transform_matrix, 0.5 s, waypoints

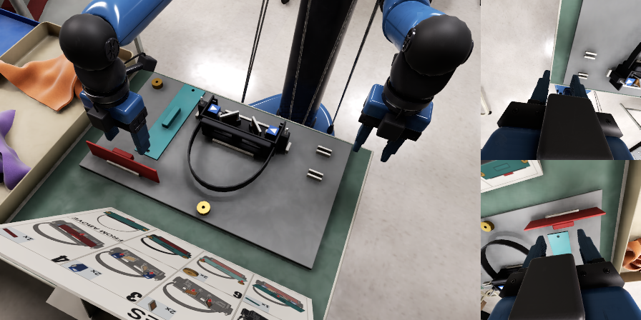R 637 -84 87, 5 1 -100, 15 -99 0, 64. L 404 319 121, 6 2 -100, 17 -98 -1, 42. Base. Camera 825 291 632, -44 -27 -86, -56 83 3
right matrix: 0.988 0.145 0.051 0.637 0.145 -0.989 0.011 -0.084 0.052 -0.004 -0.999 0.087; gripper: 0.064
left matrix: 0.983 0.173 0.060 0.404 0.172 -0.985 0.021 0.319 0.063 -0.010 -0.998 0.121; gripper: 0.042
base: 0.000 0.000 0.000

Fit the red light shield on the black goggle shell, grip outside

right matrix: 0.980 0.195 0.052 0.643 0.194 -0.981 0.013 -0.091 0.053 -0.003 -0.999 0.087
left matrix: 0.985 0.165 0.060 0.404 0.164 -0.986 0.021 0.318 0.063 -0.011 -0.998 0.121
